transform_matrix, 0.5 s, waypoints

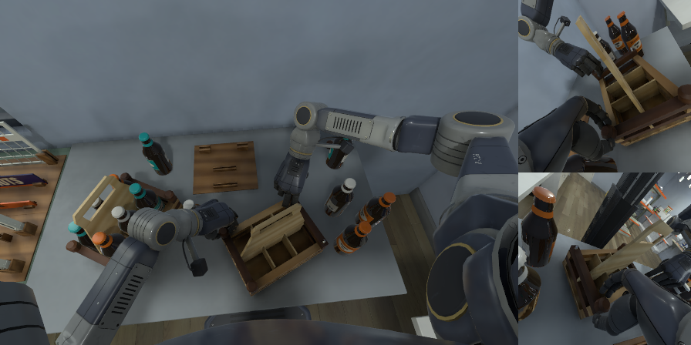R 395 -135 109, 0 -1 -100, -88 47 0, 38, tips 15 21 125, 24 74 125, 6 74 125, -10 41 66, -21 40 59. L 307 67 111, 0 0 -100, -53 85 0, 20, tips 15 -27 125, 24 -62 126, 6 -62 125, -10 -43 56, -22 -42 51. Base. Head -6 60. Camera 99 -7 774, 49 -5 -87, -10 -99 0
right matrix: -0.470 -0.883 0.000 0.395 -0.883 0.470 -0.005 -0.135 0.005 -0.003 -1.000 0.109; gripper: 0.038; thumb: 0.015 0.021 0.125; index: 0.024 0.074 0.125; middle: 0.006 0.074 0.125; ring: -0.010 0.041 0.066; little: -0.021 0.040 0.059
left matrix: -0.850 -0.526 -0.002 0.307 -0.526 0.850 -0.002 0.067 0.003 -0.001 -1.000 0.111; gripper: 0.020; thumb: 0.015 -0.027 0.125; index: 0.024 -0.062 0.126; middle: 0.006 -0.062 0.125; ring: -0.010 -0.043 0.056; little: -0.022 -0.042 0.051
base: 0.000 0.000 0.000
head: -0.100 1.050

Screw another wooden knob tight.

right matrix: -0.472 -0.882 0.000 0.396 -0.882 0.472 -0.005 -0.132 0.005 -0.003 -1.000 0.109; gripper: 0.025; thumb: 0.015 0.029 0.125; index: 0.024 0.067 0.125; middle: 0.006 0.066 0.125; ring: -0.010 0.041 0.065
left matrix: -0.854 -0.521 0.000 0.308 -0.521 0.854 -0.003 0.066 0.001 -0.003 -1.000 0.113; gripper: 0.004; thumb: 0.017 -0.039 0.122; index: 0.022 -0.053 0.122; middle: 0.006 -0.058 0.124; ring: -0.011 -0.042 0.056; little: -0.021 -0.041 0.052
head: -0.102 1.049
